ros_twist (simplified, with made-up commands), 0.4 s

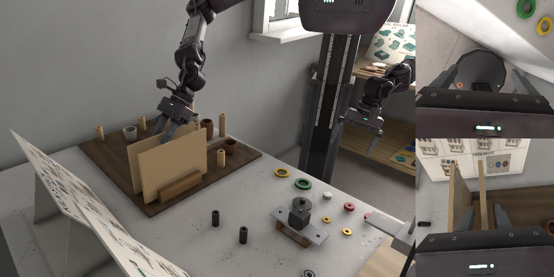R 579 -414 876, 60 -24 -76, -38 -93 0, 40. L 214 115 789, 22 -19 -96, 5 -98 20, 110. Base. Camera 1228 82 1322, -78 -40 -49, -45 89 -1

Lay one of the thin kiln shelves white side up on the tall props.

right_twist: {linear: {x: 0.000, y: 0.002, z: -0.033}, angular: {x: 0.00, y: 0.00, z: 0.00}}
right_gripper: {position: 0.040}
left_twist: {linear: {x: 0.000, y: 0.000, z: 0.000}, angular: {x: 0.00, y: 0.00, z: 0.00}}
left_gripper: {position: 0.110}
cmd_vel: {linear: {x: 0.000, y: 0.000}, angular: {z: 0.000}}
